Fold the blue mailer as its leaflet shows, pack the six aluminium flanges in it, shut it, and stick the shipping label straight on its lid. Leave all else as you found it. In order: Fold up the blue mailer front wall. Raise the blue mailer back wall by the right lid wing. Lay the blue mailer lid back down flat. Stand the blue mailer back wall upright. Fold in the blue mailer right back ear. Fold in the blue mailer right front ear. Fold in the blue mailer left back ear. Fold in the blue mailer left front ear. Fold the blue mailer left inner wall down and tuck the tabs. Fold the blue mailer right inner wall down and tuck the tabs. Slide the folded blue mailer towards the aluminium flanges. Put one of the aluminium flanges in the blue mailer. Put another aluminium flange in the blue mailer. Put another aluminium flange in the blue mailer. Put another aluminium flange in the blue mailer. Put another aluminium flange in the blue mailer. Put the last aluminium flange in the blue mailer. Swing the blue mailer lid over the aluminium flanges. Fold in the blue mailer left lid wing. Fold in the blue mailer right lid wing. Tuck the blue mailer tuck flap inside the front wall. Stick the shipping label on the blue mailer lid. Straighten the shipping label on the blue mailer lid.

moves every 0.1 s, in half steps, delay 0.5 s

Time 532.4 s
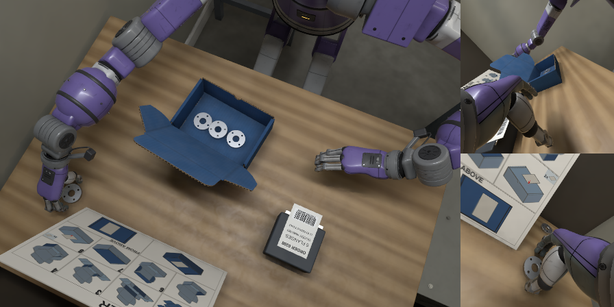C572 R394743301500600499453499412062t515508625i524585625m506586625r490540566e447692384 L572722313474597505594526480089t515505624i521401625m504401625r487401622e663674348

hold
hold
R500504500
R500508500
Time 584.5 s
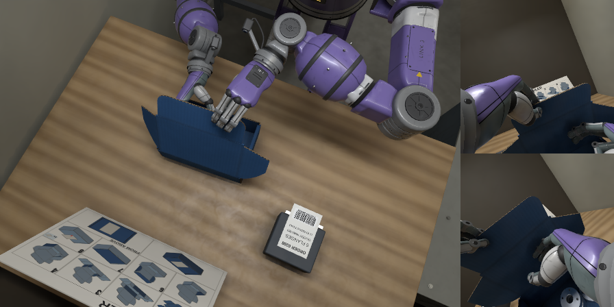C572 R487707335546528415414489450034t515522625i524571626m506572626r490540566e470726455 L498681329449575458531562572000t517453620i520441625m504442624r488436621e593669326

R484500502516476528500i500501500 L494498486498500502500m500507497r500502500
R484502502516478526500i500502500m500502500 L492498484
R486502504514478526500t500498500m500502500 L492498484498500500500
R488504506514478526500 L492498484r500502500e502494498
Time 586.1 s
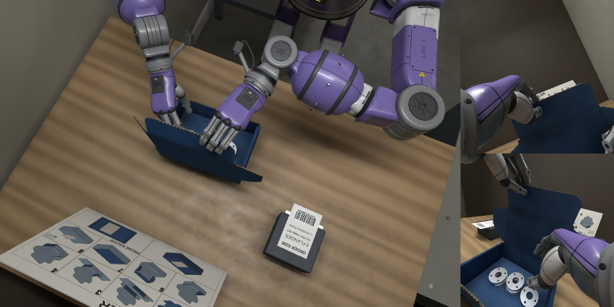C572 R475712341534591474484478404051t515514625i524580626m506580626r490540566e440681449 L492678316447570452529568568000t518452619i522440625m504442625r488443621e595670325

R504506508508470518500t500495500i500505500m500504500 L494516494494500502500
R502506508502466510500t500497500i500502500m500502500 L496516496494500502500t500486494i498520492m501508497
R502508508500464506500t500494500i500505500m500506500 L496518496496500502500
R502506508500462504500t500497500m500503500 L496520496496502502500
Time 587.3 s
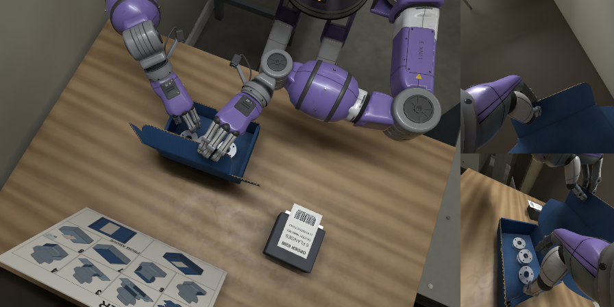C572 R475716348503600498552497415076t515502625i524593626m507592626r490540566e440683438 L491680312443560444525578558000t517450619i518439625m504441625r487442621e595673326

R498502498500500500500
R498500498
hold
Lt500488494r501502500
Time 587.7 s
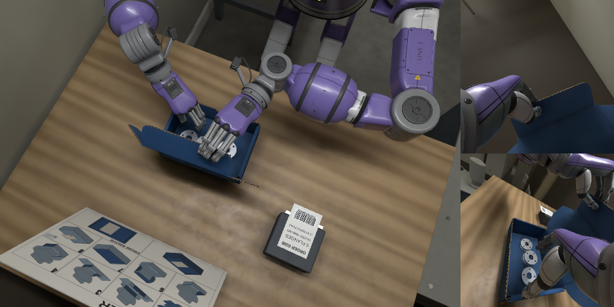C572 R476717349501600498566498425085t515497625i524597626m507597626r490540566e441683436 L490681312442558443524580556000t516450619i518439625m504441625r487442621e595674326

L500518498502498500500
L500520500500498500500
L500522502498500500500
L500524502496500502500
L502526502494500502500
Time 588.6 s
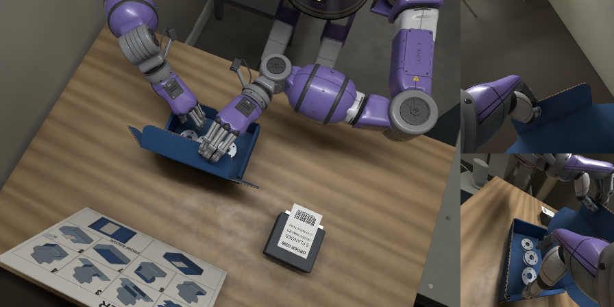C572 R476717349501600499567498425085t515497625i524597626m507597626r490540566e441684436 L491683312441555441523581554000t516451620i518439625m504441625r488441622e595675326

L502522502494500502500t501485492i502519492
L500520502494500502500
L500520500494500504500
L500518500492500504500t501483491i501517493r500503499
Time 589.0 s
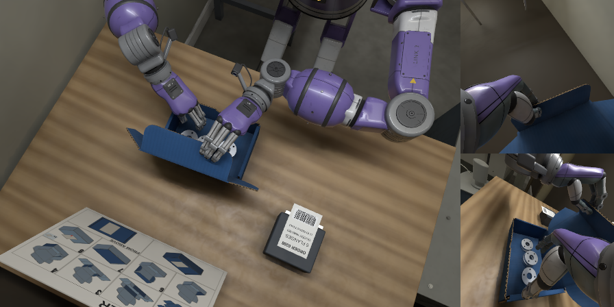C572 R476717349501600499567498425085t515497625i524597626m507597626r490540566e441684436 L491685313440550438521585548000t516452620i518441625m504441625r488441622e595679326

L500518502492500504500
L500518502494500502500
L502518502494500502500
L502518502494500504500
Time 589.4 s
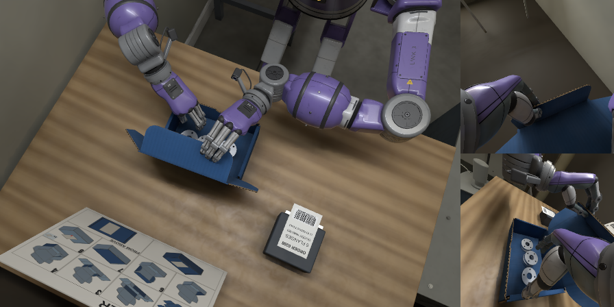C572 R476717349501600499567498425085t515497625i524597626m507597626r490540566e441684436 L491688314439544434518589542000t516454621i519441624m504441625r488441622e595680327

L502518502494500504500
L502518500494500504500i500515494
L500516500494500502500
L500514500496500502500t502481490
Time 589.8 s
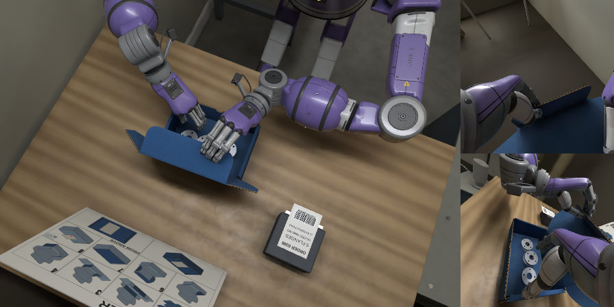C572 R476717349501600499567498425085t515497625i524597626m507597626r490540566e441684436 L491690314437538432516592536000t516454621i520442625m504441625r488440622e595683327

L500514500498500502500
hold
hold
L500508498502500500500
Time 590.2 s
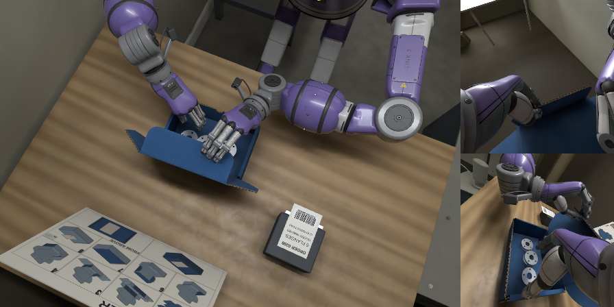C572 R476717349501600499567498425085t515497625i524597626m507597626r490540566e441684436 L491692314436532430513594530000t516455621i520442625m504441625r488440622e595686328

hold
L500508500
L500500500500500500500
hold
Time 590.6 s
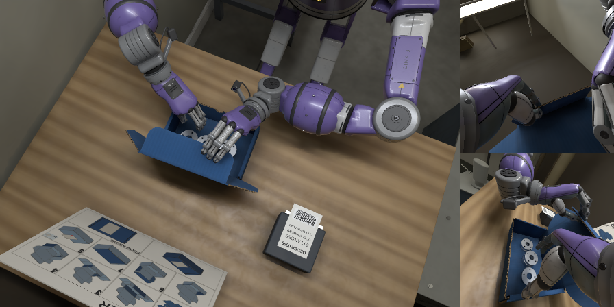C572 R476717349501600499567498425085t515497625i524597626m507597626r490540566e441684436 L491693314436529429512595528000t516455621i521442625m504441625r488440622e594687329

hold
hold
L500500500500500500500t503480489
hold
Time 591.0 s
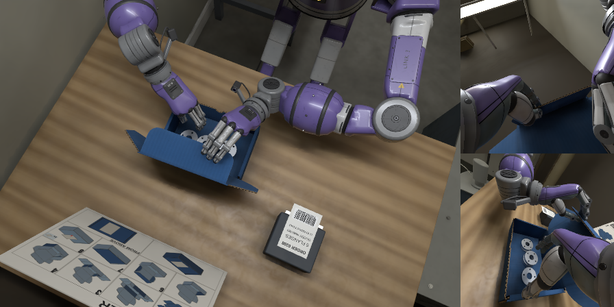C572 R476717349501600499567498425085t515497625i524597626m507597626r490540566e441684436 L491693314436528428512596527000t516455621i521442624m504441625r488440622e594687329

hold
hold
hold
Lt501490496i500507498m500505498r500502500
Lt500500501i500501500m500501500r500501500
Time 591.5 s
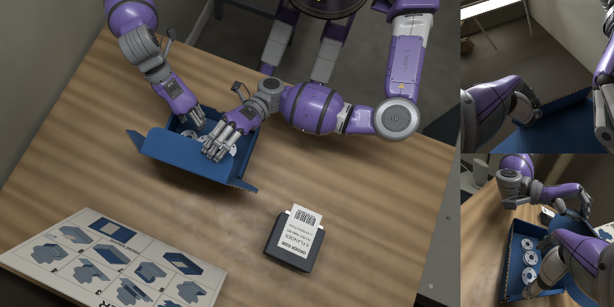C572 R476717349501600499567498425085t515497625i524597626m507597626r490540566e441684436 L491692314436527428512596526000t516455621i521442625m504441625r488440622e594687329

Lt500501500i500499500m500499500r500499500
Lt500501500i500499500m500498500r500498500
Lt500502499i500498499m500498499r500497500
Lt500503500i500498500m500498500r500497500
Lt500513502i500491500m500492500r500492499
Lt499518503i500486500m500489500r500491499
Lt499517502i500486499m501488499
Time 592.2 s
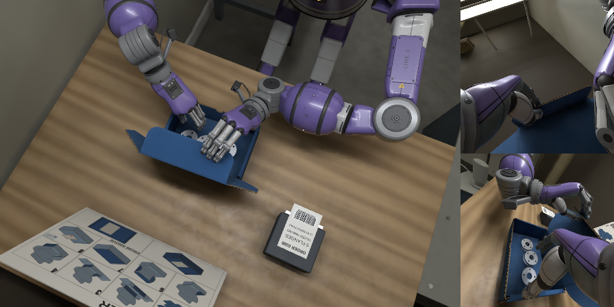C572 R476717349501600499567498425085t515497625i524597626m507597626r490540566e441684436 L491692314436527428512596526002t516456622i521440625m504439626r488439622e594687329

Lt499511501m501492499
Li500501501m500499500
Li500505501m500504501
Li500506501
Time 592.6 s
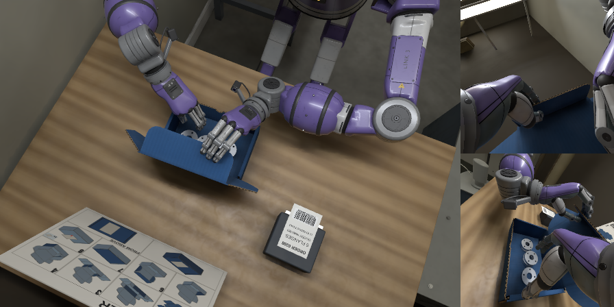C572 R476717349501600499567498425085t515497625i524597626m507597626r490540566e441684436 L491692314436528428512596526022t516467623i521430625m504430626r487431622e594687329

Lm500503500
hold
hold
R500500500500498500500t500497500i500502500m500503500 L504490510504500498500t500506501i500494500m500494500r500494500
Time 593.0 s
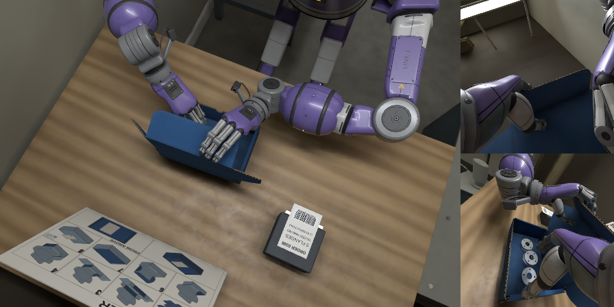C572 R476717349501600499567498425085t515497625i524597626m507597626r490540566e441684436 L491692314436528428512596526037t515477624i521425626m504425625r487428621e594687329

R500498500500496500500i500503500 L510480520506500498500t500503501i500497500m500497500r500497500
R502498500500492500500 L524476532514502498500t500508500i500493500m500492500r500492500
R504500500500488500500t500498500i500502500m500502500 L538478540522502496500t500502500i500499500m500499500r500499500e524486494
R506500500500488500500 L548482538526504494500t500506500i500494500m500494500r500494500
R506502502500490500500m500502500 L552486526526504492500t500501500i500499500m500499500r500499500
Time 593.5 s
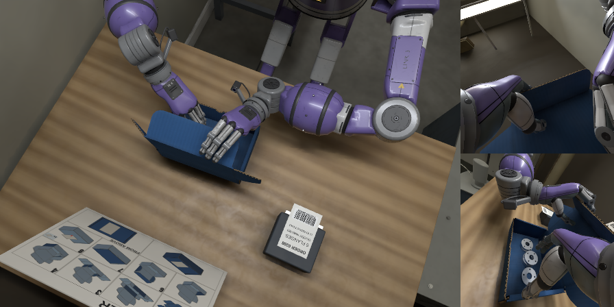C572 R476717349501600499567498425085t515497625i524597626m507597626r490540566e441684436 L491692314436528428512596526035t515478624i521428626m504428625r487428621e594687329

R508502500500488500500 L548492506528504492500t501507500i500494500m500494500r500494500
R508502500500488500500t500499500i500501500m500502500 L540496490528502492500t501502500i500499500m500499500r500499500e548478494
R510502500500488500500 L536500482528502494500t500507500i500494500m500494500r500494500
R510502502500488500500t500499500i500502500 L538502482528504494500t500502500i500498500m500498500r500498500
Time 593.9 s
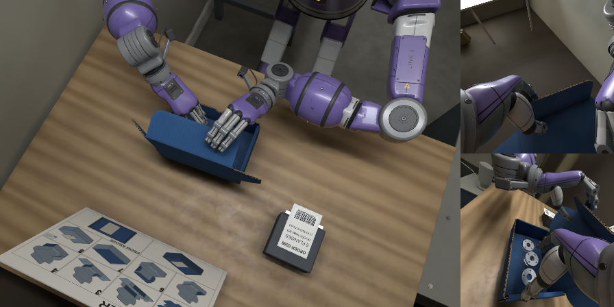C572 R476717349501600499572498430093t515493624i524601626m507600626r490540566e441684435 L497687322436538433515591538047t514484625i521422626m504422625r487421621e600684327

R512502500500490500500 L540504480528504492500t500507500i500493500m500493500r500493500
R514502500500490500500t500499499i500502499m499501499 L540504478530504492500t500503500i500497500m500497500r500497500e560472504
R514502500500488500500 L538506476528504494500t500508500i500492500m500492500r500492500
R512502500500488500500t500498500i500502500m500502500 L538508474528504494500t500503500i500496500m500497500r500497500
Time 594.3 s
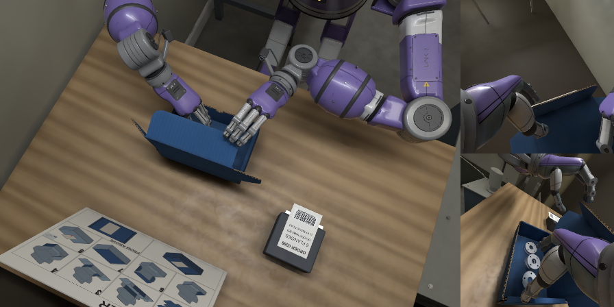C572 R478717349501600499576498436095t515492624i524601626m507602626r490540566e441685433 L506687323437553443520582553056t515489625i521418626m504418625r487417621e608682327

R510504500502488500500 L536510474528504492500t500508500i500492500m500492500r500492500
R510506500502488500500t500500501i500499500m500499500 L536510472530504492500t500504500i500496500m500496500r500496500
R510506500500490500500t501499500i499500500m500501500 L532510474528504492500t500505500i500495500m500495500r500495500e546472514
R510504500500488500500i500501500 L530510474528504494500t500504500i500497500m500496500r500496500
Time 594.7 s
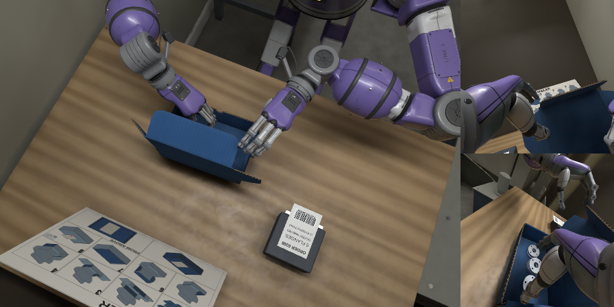C572 R480718350501600499581498442096t515491624i524603625m507603626r490540566e442686431 L515688320438567458526568569067t515494625i521412626m504412625r487412622e620677327

R508506502500488500500 L526512476528504494500
R508506500500490500500i500501500m500501500 L522512476530504492500
R506510500500494500500t500499500 L516512478530504492500
R504514500500496500500 L512512480528504492500
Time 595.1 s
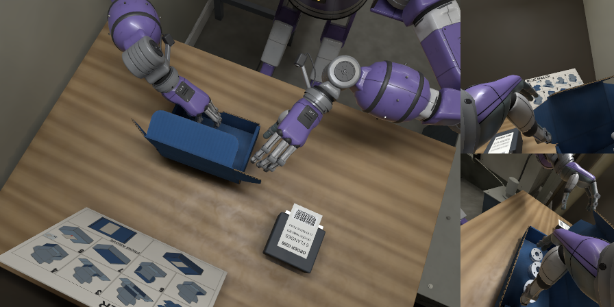C572 R483719350501600500586499450096t515489623i524604625m506604625r490540566e442687428 L522690315441577475531550581082t515502625i521404626m504405626r487404622e632673330

R504524500 L512512478528502492500
R506532500 L510510472528502492500
R506538500 L508512472528504494500e492484496
R504540500 L504514472528504494500
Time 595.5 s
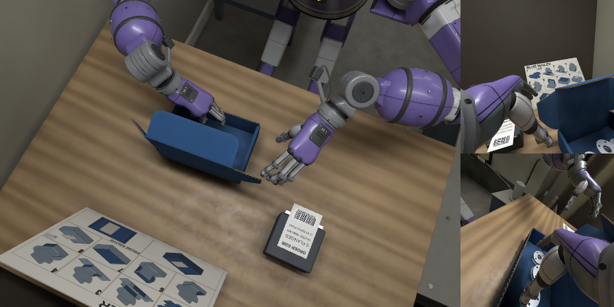C572 R485720350502600499590498457096t515488623i524605624m506606626r490540566e443688427 L528693310444583494536530588090t515506625i521401626m504401626r487401622e640668332

R502540500 L504516474528504494500
R500536500 L502516480528504492500
R498534500e502504504 L496520488524502494500
R498532500 L486522498518502496500
